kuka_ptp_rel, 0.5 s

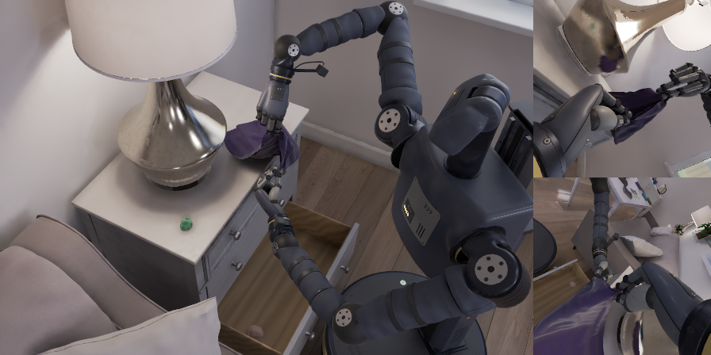R joints 43 118 -38 120 -41 59 115, 355 -393 945, 16 -7 -99, 44 90 1, 0, tips 17 42 124, 26 51 126, 6 46 124, -10 43 56, -22 42 51. L joints 54 -9 -96 66 34 30 124, 354 -343 833, -62 -72 31, -76 65 0, 0, tips 14 -40 126, 25 -48 125, 6 -51 127, -10 -43 56, -22 -42 51. Torso joints 533. Camera 692 661 2007, -19 -63 -75, -96 28 1

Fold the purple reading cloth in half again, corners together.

R: PTP_REL {A1 3.01, A2 4.43, A3 -2.58, A4 -4.41, A5 4.80, A6 -0.74, A7 2.91}
L: PTP_REL {A1 0.44, A2 2.71, A3 7.89, A4 12.25, A5 1.29, A6 -15.79, A7 -6.58}
